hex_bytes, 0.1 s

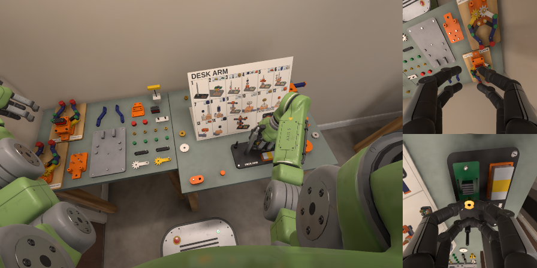R 229 734 368, -26 97 -3, 14 0 -99, 13, tips 19 -15 146, 18 14 146, -18 5 145, -18 -4 145. L -579 526 376, 3 99 16, -99 0 16, 30, tips 18 23 147, 18 -23 146, -18 -22 146, -18 23 147. Base. Camera 780, 0 87 49, 100 0 0

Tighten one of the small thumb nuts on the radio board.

800800800800800800FFF800800800800800800800800800800800800800800800800800800C1E800800800800800800800800800800800800800800800
